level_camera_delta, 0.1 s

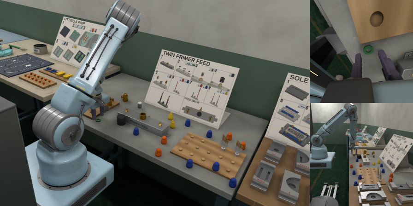R -231 632 1011, 0 100 0, 58 0 81, 37. Base. Camera 662, 3 47 88, 100 -7 0

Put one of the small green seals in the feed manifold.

R501502500500496500500
